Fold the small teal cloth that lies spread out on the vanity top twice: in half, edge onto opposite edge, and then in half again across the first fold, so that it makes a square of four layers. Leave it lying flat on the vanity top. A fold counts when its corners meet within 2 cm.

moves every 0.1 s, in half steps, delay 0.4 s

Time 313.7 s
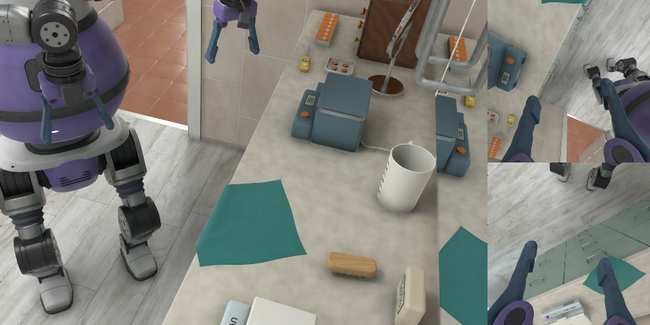C541 R431640421500600500588500547100e353579402 L502631489500600500412500453100e516578568

hold
R500504500 L500504500
R500518500e500518500 L500518500e500518500
R500534500e500534500 L500534500e500534500
R500546500e500544500 L500546500e500544500
R500550500e500546500 L500550500e500544500
R500550500e500548500 L500550500e500546500
R500544500e500546500 L500544500e500546500
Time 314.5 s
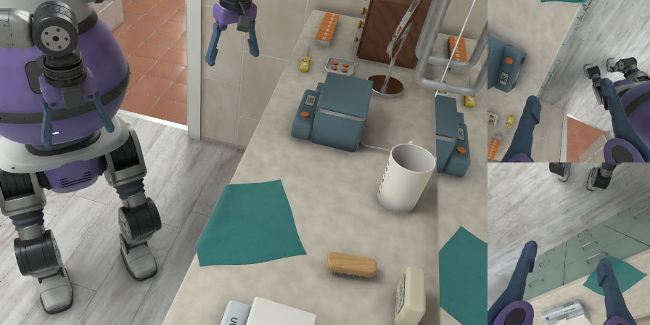C541 R431644421500600500588500547100e353583402 L502635489500600500412500453100e516582568

R500544500e500544500 L500544500e500546500
R500544500e500544500 L500544500e500544500
R500536500e500540500 L500536500e500540500
R500520500e500528502 L500520500e498530500
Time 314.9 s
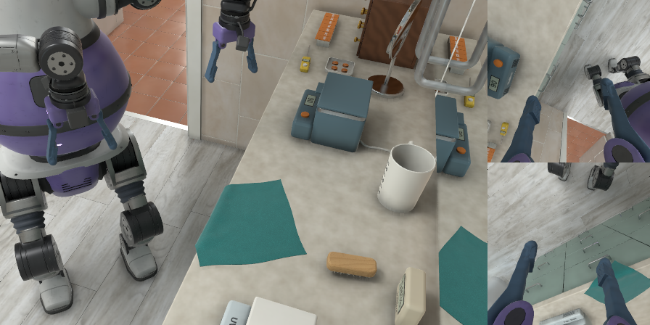C541 R431655421500600500588500547100e353594402 L502646489500600500412500453100e516592568

hold
R500500500 L500500500
hold
hold
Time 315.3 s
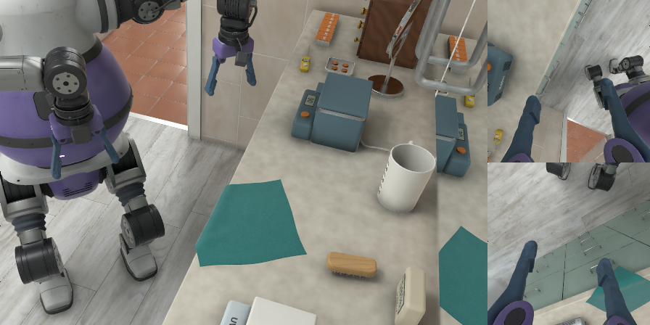C541 R431662421500600500588500547100e353602402 L502654489500600500412500453100e516600568

hold
R518504498505512497460 L509510482482490504460
R538506497513528493460 L519522462463480507460
R556508497519540492460 L528530444447474511460
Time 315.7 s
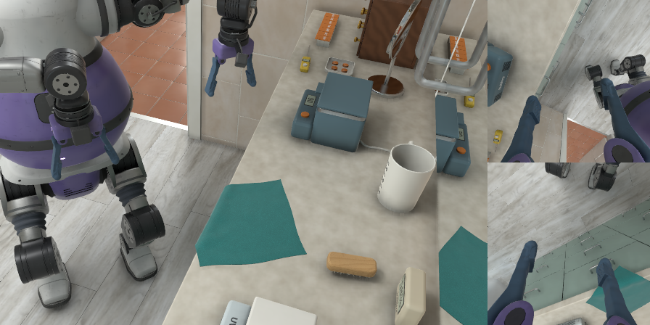C541 R431662421500600500588500547100e353602402 L502654489500600500412500453100e516601568

R566508495520546490460 L531532433438468514460
R572508492522548487460 L533532428441466520476e477674519
R572506492524550489476 L535530428447466521500
R572506492524550489500 L535528428457468521500
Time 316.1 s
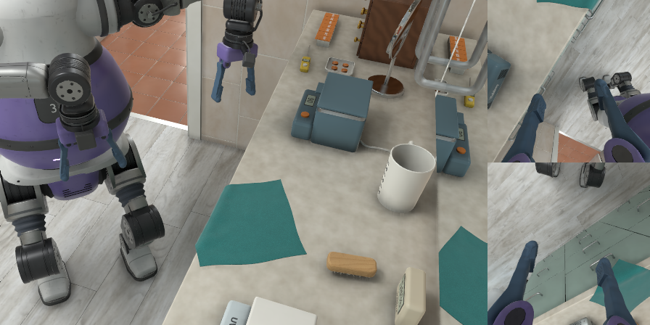C541 R438663420505600508595493530078e356605402 L506658481497597475419483444060e517619573

R574506493522550487500 L533528428466470523500
R574506491522552487500 L535526428478472523500
R572504492522550487500 L535524430488472521500e516506458
R567506491522548487500 L534522436500472518500e516528436
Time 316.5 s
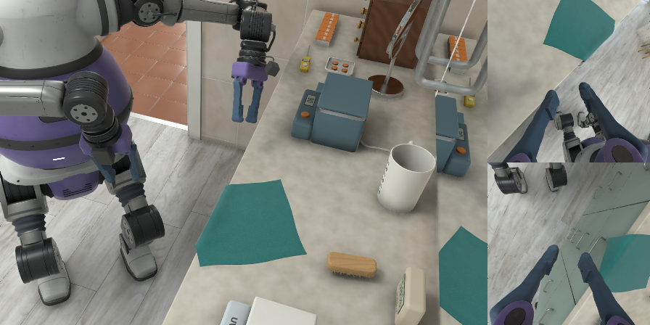C541 R454665419518596522598484491035e364611404 L513664466493579439440448440036e513648575

R566506491520546488500 L533520438510474518500e514540418
R566506491520546490500 L533520438520474518500e514536395
R567506491520546490500 L532520436530472517500
R569510490522548487500 L532520436540470515500
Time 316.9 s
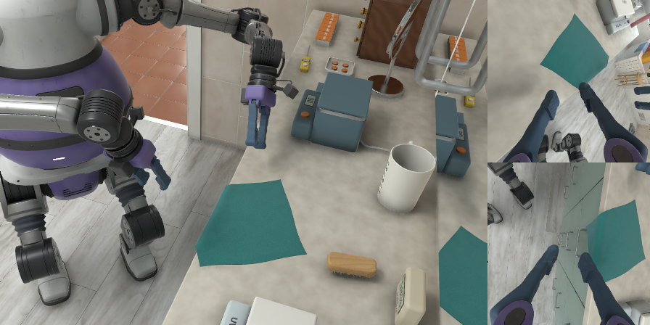C541 R470666417535589527586481452035e370616407 L520670450495571430463434435036e515652566

R569512490522550487500 L532518435548468515500
R565516489520548488500 L530514437553468512500
R559520490518544490500 L528512444555470508500
R549522492518540490500 L525510450552472504500
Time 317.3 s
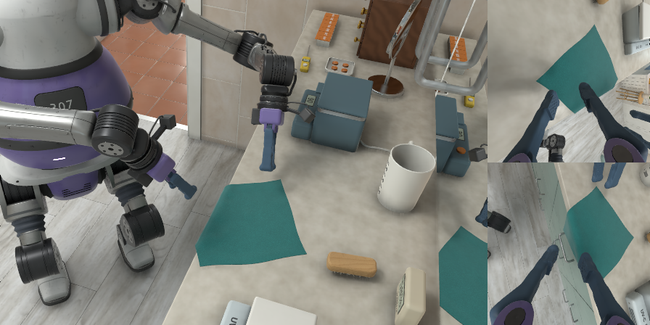C541 R484667415552582526562486423035e376621411 L527674436498584446486446417036e517658539

R536526495515534491500 L522508459545476501500
R524526495511528494500 L518504468537480501500
R512516498505516495500 L511502484520488500500
R502506500502504498500
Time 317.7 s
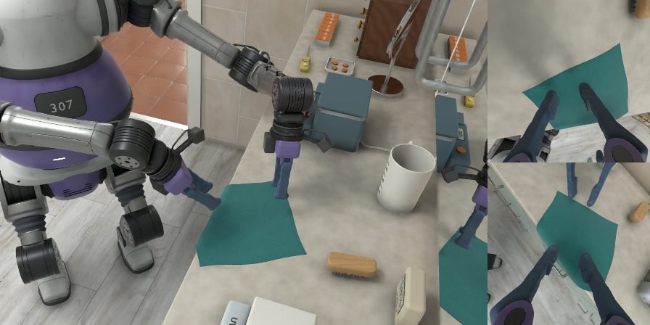C541 R497671413565574518531496405035e383626416 L533677423499599483510483402036e513650505

hold
hold
hold
L500502500
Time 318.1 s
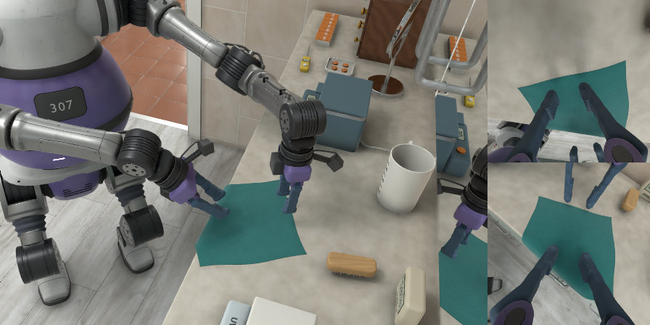C541 R501675412570571513519500402035e383628417 L535677419499600500519501402036e507641491

L500516500
L500530498500500498500
L502534498
L500528498
L500518500
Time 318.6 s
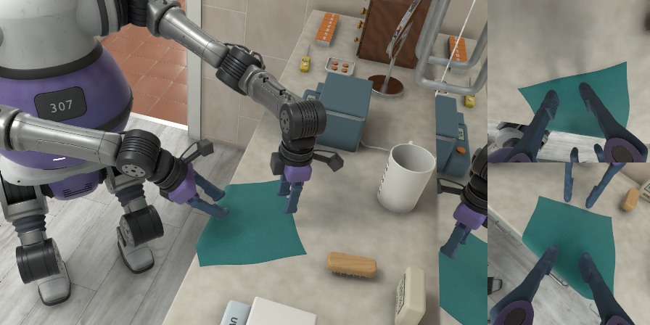C541 R500675412569571514519500402035e383628417 L535678419500600500519500402036e507642492

L500512500
hold
hold
hold
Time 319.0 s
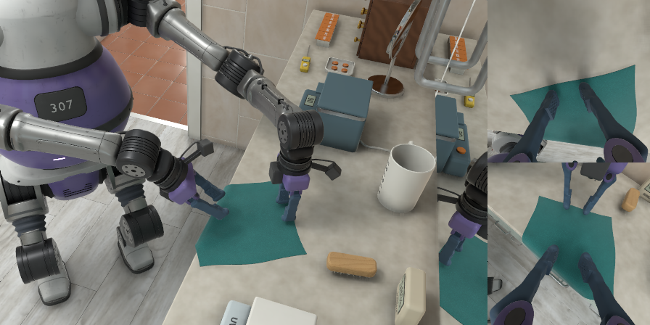C541 R500675412569571514519500402035e383628417 L535684418501600500519500402036e507645492

L500504500
L500506500500502502500
L498506500
hold
hold
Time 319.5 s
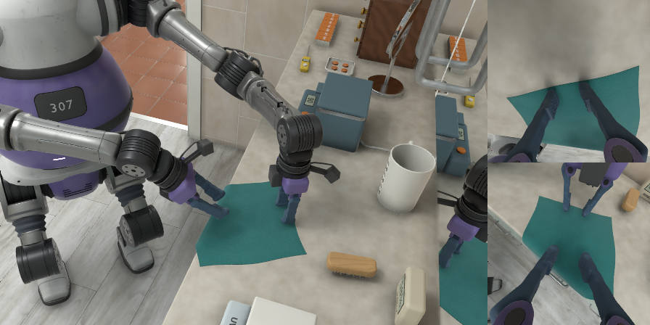C541 R500675412569571514519500402035e383628417 L535685418501600500519500402036e507645492

R504506499 L506508501
R508510498 L513510504
R508512500 L524510506
R508514498 L532510508
R510514498 L538510509
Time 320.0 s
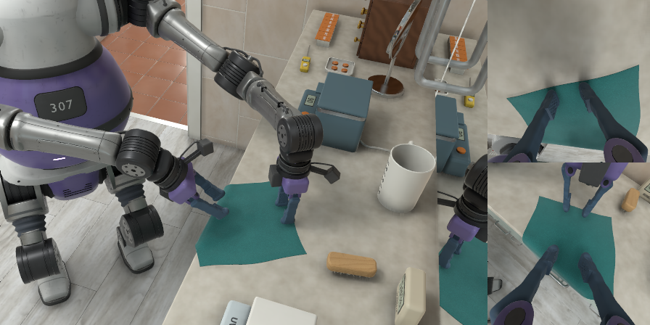C541 R500675412569571514519500402035e384628417 L535685418500600500518500402036e506645492

R510512498498502500500 L543510510
R508512500 L541510510
R508512498 L536510509
R508512498 L528510507
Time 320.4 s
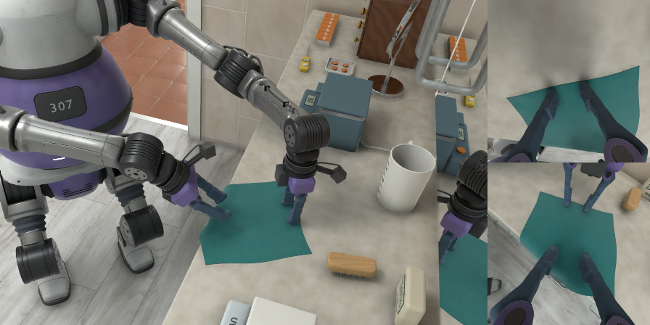C541 R502678412569571514519500402035e386630419 L540685419500600500518500402036e507642491

R508512500 L521510504
R506508501
L505510503
hold
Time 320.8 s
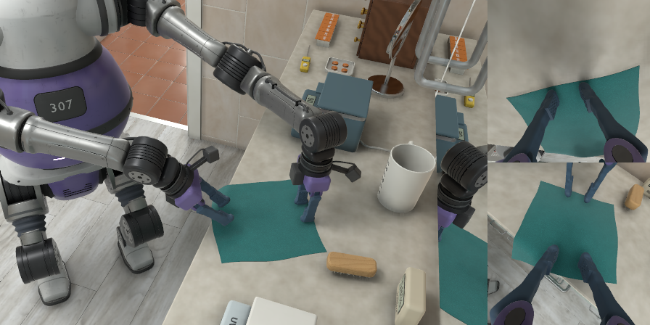C541 R504680412570571513518499402035e388632422 L547685421499600500518500402036e506638488

hold
hold
hold
R502502498
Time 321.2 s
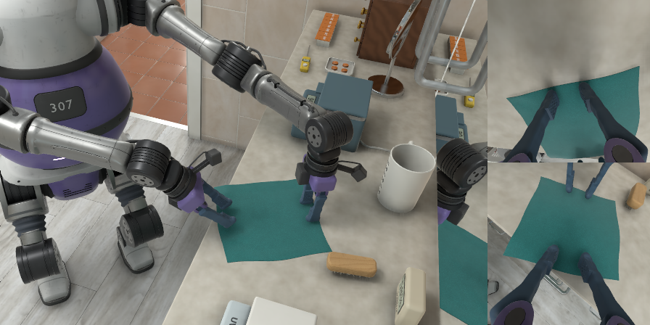C541 R504681412570571513518500402035e389632423 L549685421500600500518500402036e506638488

hold
R502502500
hold
R502502500
hold
R498506500
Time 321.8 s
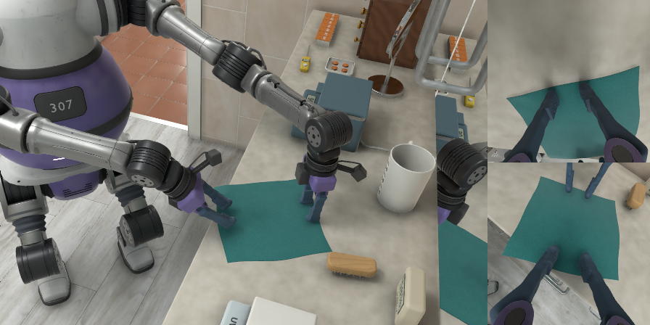C541 R505681412570571513518499402035e389632423 L549685421500600500518500402036e506638488

R492514500 L505512503
R492518500502500502500
R496516499
R500510500
R500510500
R500510500500500500490 L502512502500500500490
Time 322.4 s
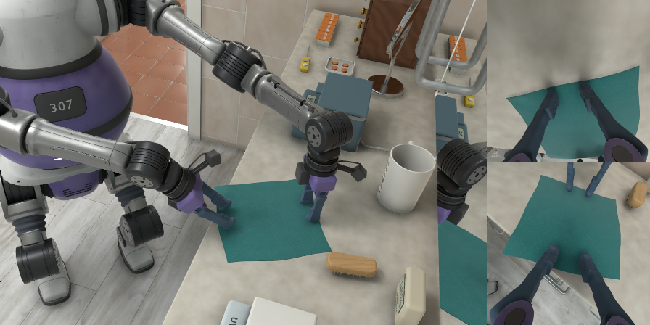C541 R503683412570571513518500402035e388633422 L549685421500600500518500402036e505638488

R502510500500500502490 L502512502500500500490
R502510500500500502490 L502512502500498500490
hold
R500510498500500502490
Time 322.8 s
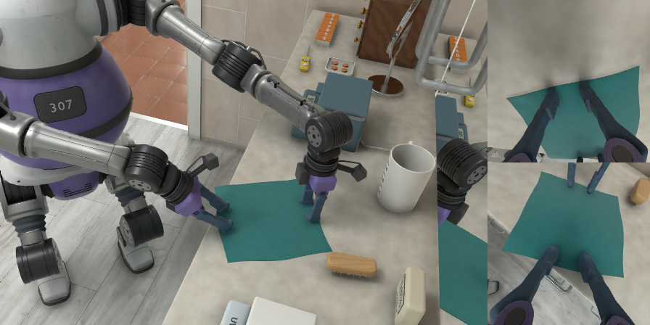C541 R503684412570570513518500402035e387634421 L549685421500600499518499402036e506638488

R500510500500500502490
R500508500500500500492
R500508500500500500492 L504512501500500502490
R500508500500500502493 L504512501500500502490
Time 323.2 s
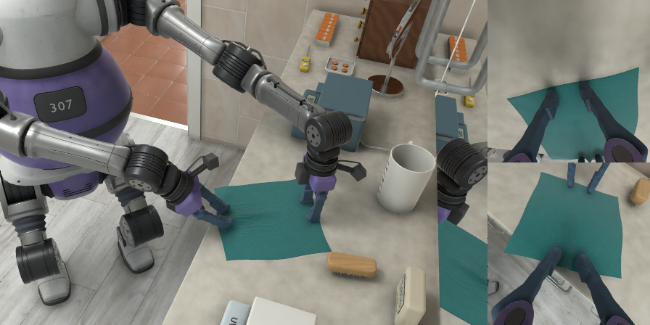C541 R503684412570571513518500402016e388634422 L549685421500600499518499402036e506638488

R500508498500500502495 L502512502500500500490
L502510502500500500492
L502510500500500500492
L502508500
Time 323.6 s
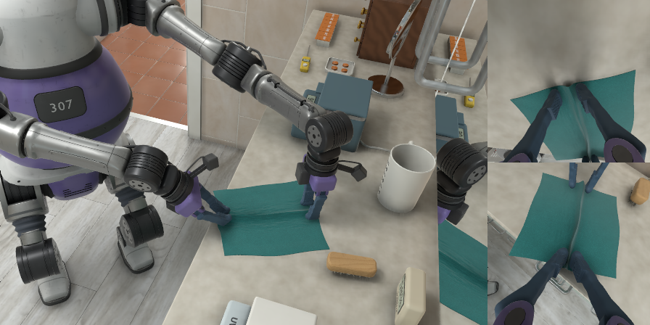C541 R503684412570570513518500402005e387634422 L549686421499600500518500402016e505638488

L502508500502500500495
hold
hold
hold
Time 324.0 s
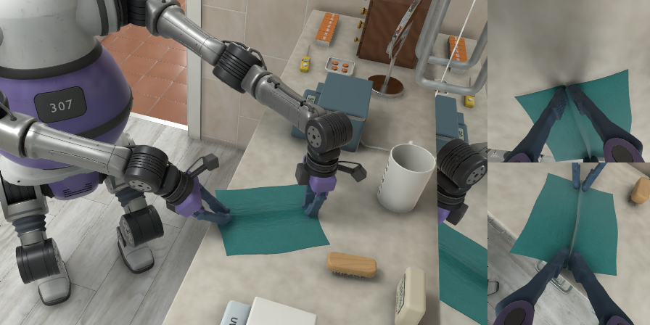C541 R503684412570571513518500402002e387634422 L549686421500600499518499402005e506638488

hold
Re500510502
Re498520502
Re501524504
R500504498e499524504 L502504502
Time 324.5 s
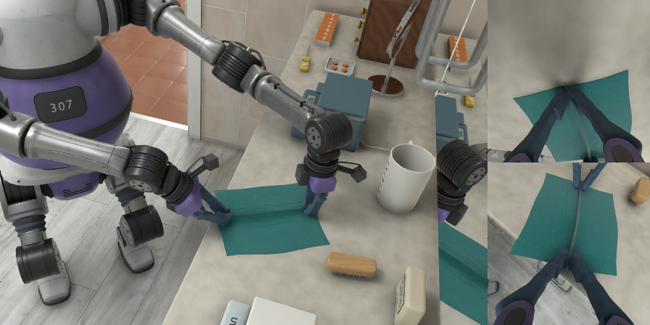C541 R503684412570571513518500402002e387634422 L549686421500600500518500402002e505638488

R500490498 L502488502
R500470502 L503466504
R501440514500502500500 L504438511500502500500
R502420530500506500500 L506420521500506500500
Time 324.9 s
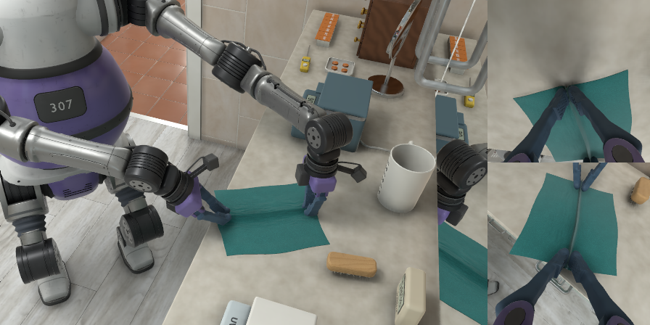C541 R503684412570571513518500402002e387638422 L549686421500600500518500402002e505638488

R504414550500510500500 L509416535500510500500
R507420568500512500500 L510420549500512500500
R509436586500516500500 L512438561500516502500e534492558
R509454598500518502500 L513456567500518502500
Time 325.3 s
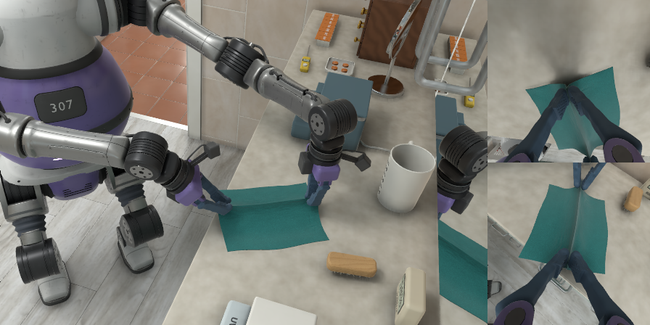C541 R504673415570571511516500401002e386632419 L550674423500600500516500401001e508634490

R510474602500520502500 L512474571500520502500
R512486602500520500500 L512486571500520500500e533504573
R510496592500518500500 L509496566500518500500e531496571
R507500578500514500500e528492537 L507502554500514502500e521494565
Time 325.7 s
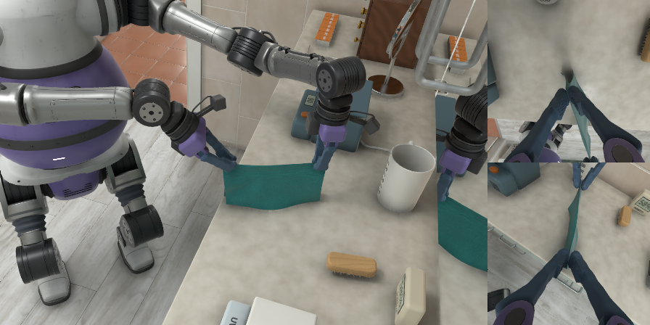C541 R505658433570571503504500400002e387619420 L553660435500600500505500400001e515632501

R505502556502510500500e520510527 L503506538502510502500e511494547
R501504535502508500500e513538512 L503504526502506502500e507496527
R497502515e504540501 Le502498512
L500502502500502500500
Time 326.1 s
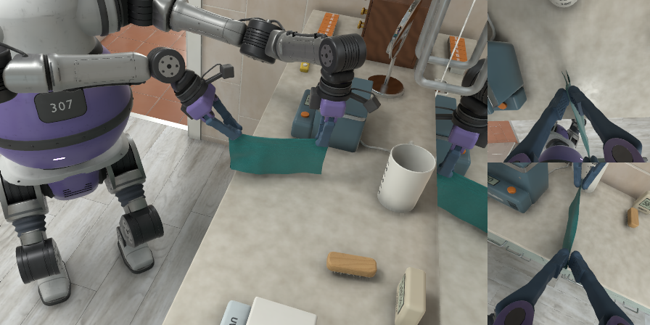C541 R508657453570571494492499400002e394613429 L555658449500600499491499400001e521632516

hold
R500500500
hold
L500500500
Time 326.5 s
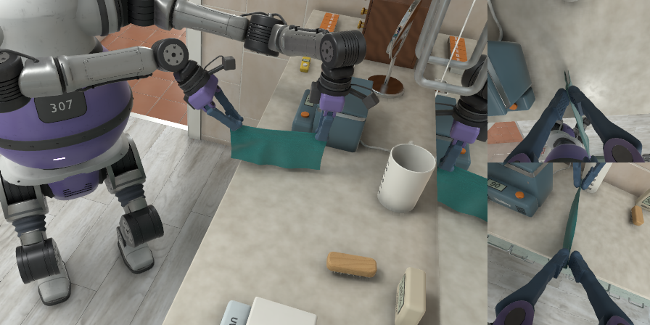C541 R508657458570571492488500401002e395619431 L555659453500600500488500401001e522632520

hold
hold
hold
hold
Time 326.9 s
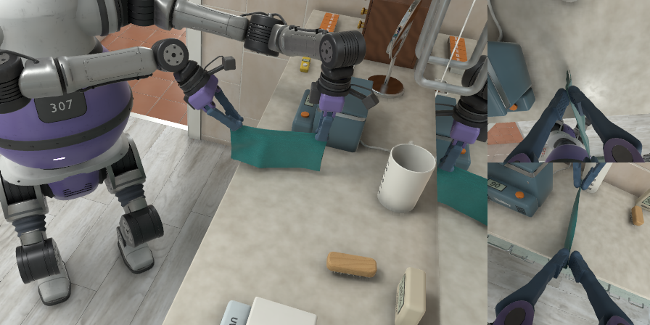C541 R508657458570571492488500401002e395619431 L555659453500600500488500401001e522632520

hold
hold
hold
R500510500e498512498 L500510500
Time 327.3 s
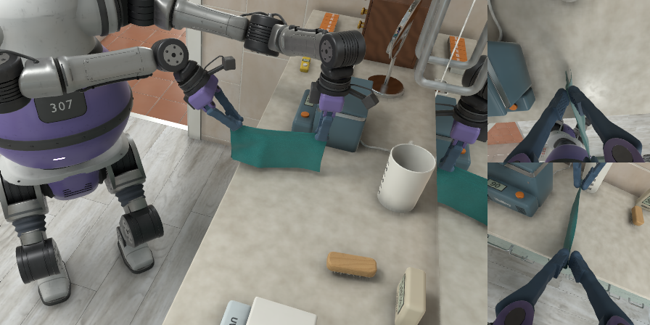C541 R508657458570571492488500401002e395619431 L555659453500600500488500401001e522632520

R500520498e500526498 L500518498e501502506
R500526490500502500500 L499524486500502498500e500494502
R496526478500504500500 L494524471497504496500e498496490
R488522460500508500500 L485522446497508495500
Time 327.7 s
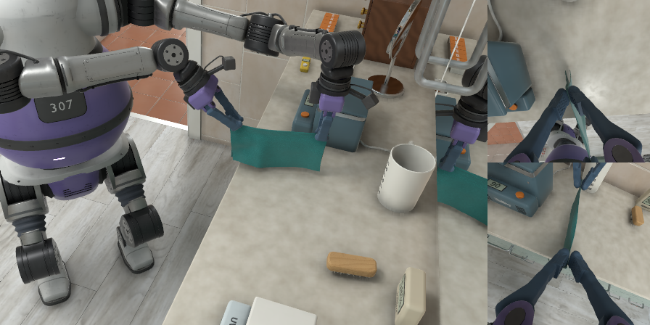C541 R508658458570571492488500401002e395620431 L555659453500600500488500401001e522632520

R482518440500512500500 L480518422498510492500
R477518427500514500500 L477516405498512490500
R477520425500514500500 L474518399498514488500
R479528425498514500500 L474528401497514486500
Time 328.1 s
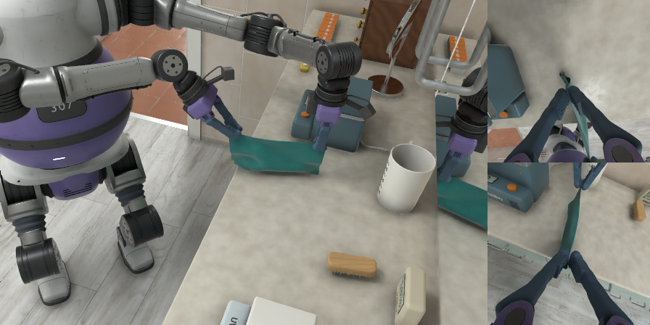C541 R507663453570571490485500401002e394624428 L553665446502600499485499401001e521632517

R479536427498512500500 L475536407495514487500
R481544434500508500500 L478544421
R483548444 L483548436497504496500
R485548456500502502500 L487546454
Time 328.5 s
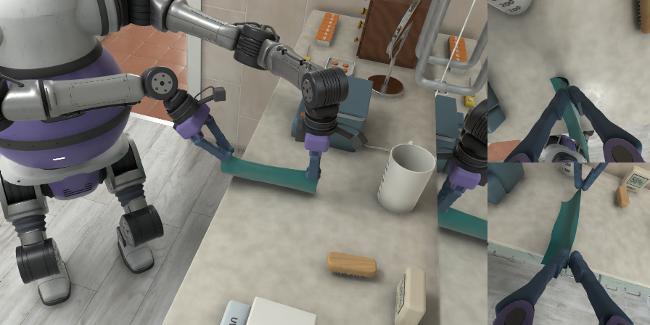C541 R502668437568571482475500403002e388626421 L548669425510600498475500403001e514632499

R489544467 L492542469500500498500
R494532481 L496530480
R498518488500500498524 L498518488500500500524
R496506493 L498508492
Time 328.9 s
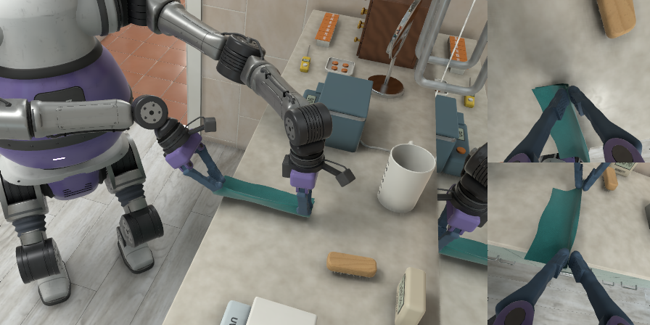C541 R498678424568571480471500404002e383632417 L543679411513599496471500404001e505633486

R496500493 L498502490
R498496488 L496498489
R497496486 L495496487
R496492491 L496492489
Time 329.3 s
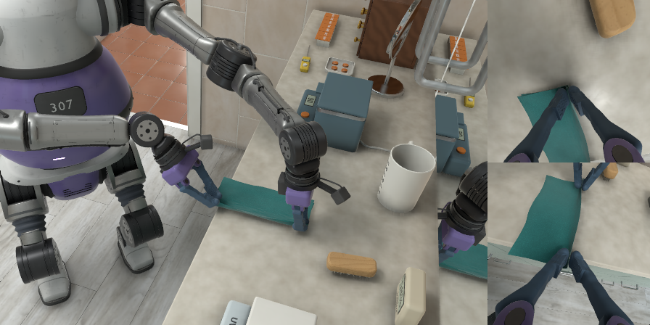C541 R497683421568571480471500404018e382634416 L543684407513599496471500404003e501633482

R497488495 L496488493
R500490498 L500490498
hold
hold
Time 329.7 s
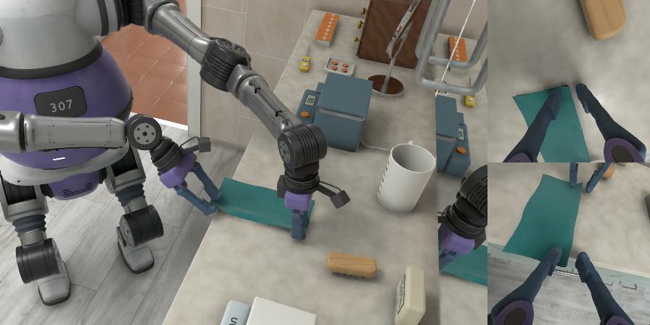C541 R496682419568571480471500404026e381634415 L542683405513599496471500404026e497631478

hold
hold
hold
hold
R498500502
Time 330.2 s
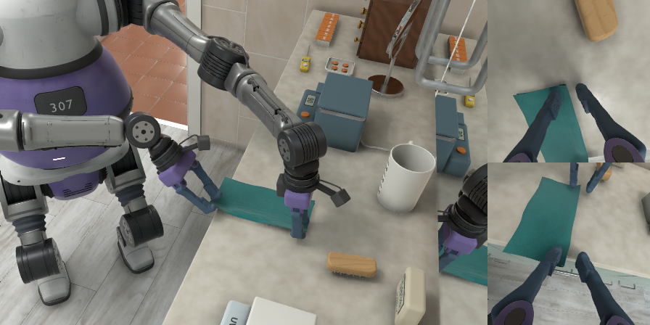C541 R496681418568571479471500404026e380633415 L542682404513599496471500404026e497630477

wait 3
R496492491500496498534 L489486506504510491528
R491482484499488494500 L474472513513520481500
R485474476500482492500 L460466524519528472500
R480472469500480490500 L449464531522534467500
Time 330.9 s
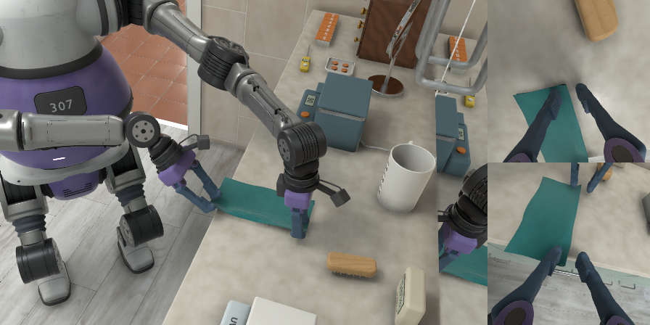C541 R496681419568571480471500404026e380633415 L542682404513599496471500404026e497630477

R477472464500478488500 L444468538524536465500
R477476466500478488500 L442472538524538465500
R477480464500478488500 L440478538524538465500
R476480462500478488500 L440482538524536467500e513490516
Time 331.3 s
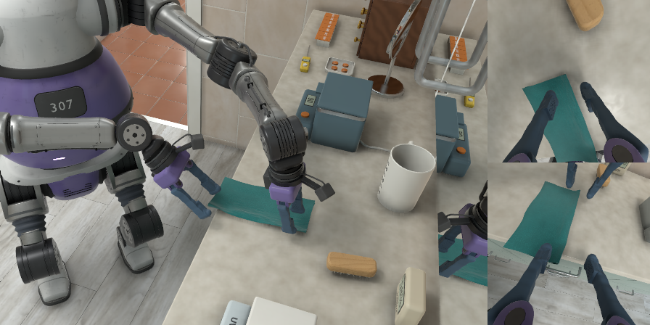C541 R494676415573567486480501402060e373633409 L535676408529596502457515411054e505634486

R474482462500478490500 L440486538526536466500e513466512
R477484464498478490500 L438490539526536464500e509448506
R479488467498482490500 L438498539524536465500e501442496
R483494475498486492500e487514494 L438504539524536465500e491438485
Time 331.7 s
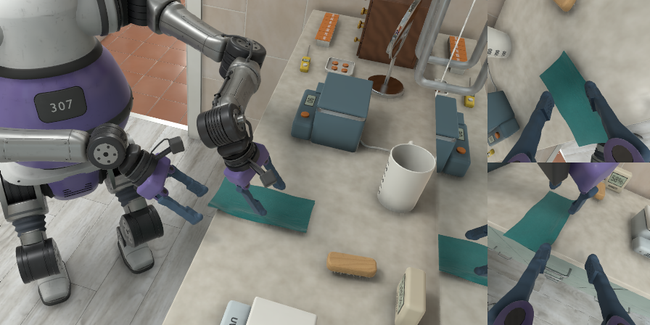C541 R489671407580560498497501400060e363634404 L522670417555583505442543431054e509634492

R492496489499492496500e491510498 L438510537526536464500e483438475
R497498496e498506500 L440518534526536464500e466440464
L445530531524536465500e454446452
L454540525524536467500e444460446
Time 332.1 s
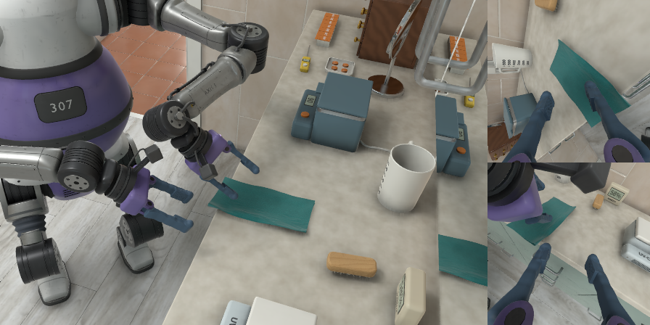C541 R483668399583554510511500401060e357638402 L509669425576565500441569457054e510622491

L471554516524536467500e449490449
L489562508522534467500e457520458
L506554501516524476500e477530476
L517534495508512488500e499530496
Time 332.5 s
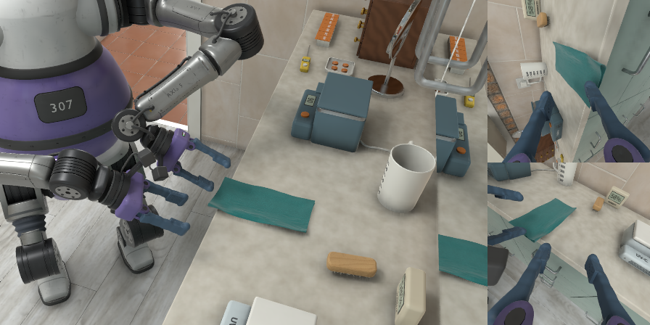C541 R483668398584553512514500401060e357638402 L496674433589542485456589486054e501611482

L513516495504504497500e509516504
hold
hold
hold
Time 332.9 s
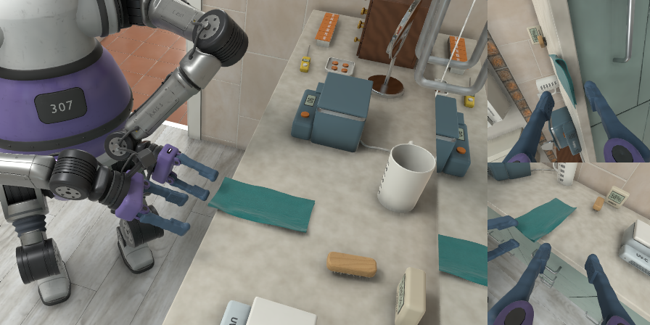C541 R483668398584553511514500401060e357639402 L495686434592526471475597507054e495616476

L515500495500498500500
L531500490500496500500
L531500490
L523498493
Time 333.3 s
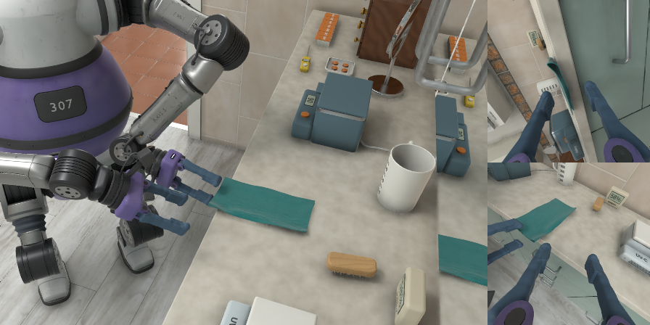C541 R483668398584553511514500401060e357638402 L496687433592526470475597508054e496617476

L511494496
L504488499
L500480500
L500474500
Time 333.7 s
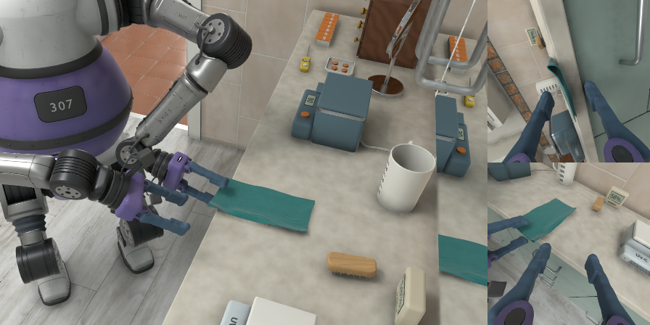C541 R483668398584553511514500401060e357638402 L501687432592526472475597508054e498616478

L500474500
L500478500500500500460
L500484500500500500460
L500492500500500500460
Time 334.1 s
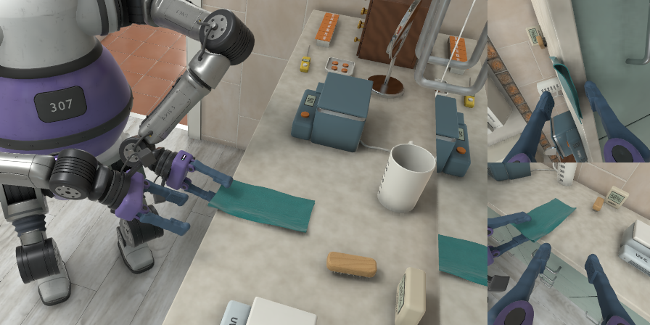C541 R483668398584553511514500401060e357638402 L502684431592526471475597508054e499613480

L500496500500500500463
L500498500
hold
hold
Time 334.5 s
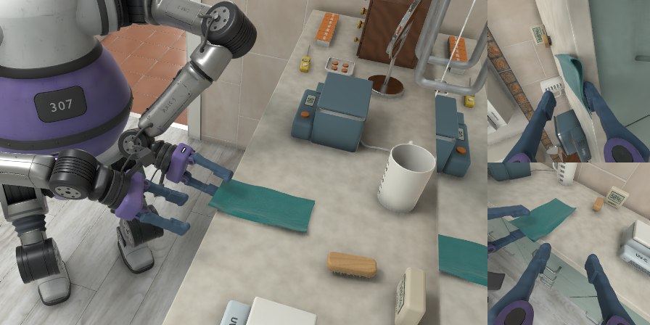C541 R483668398584553511514500401060e357638402 L502680431592526472475596508024e500611481

hold
hold
hold
hold
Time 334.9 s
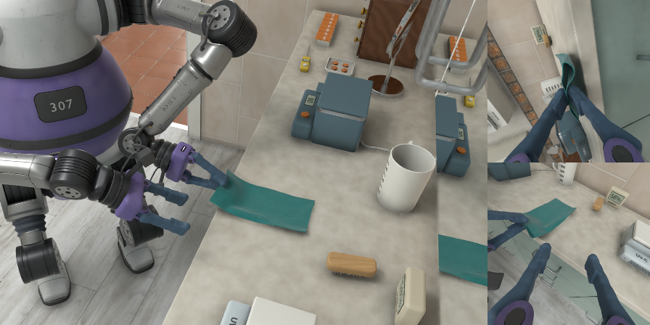C541 R483668398584553511514500401060e357638402 L502679431592526471475596508002e500610481

hold
L500492500504500511500
L500482500509500525500
L500472500512500538500e533454553
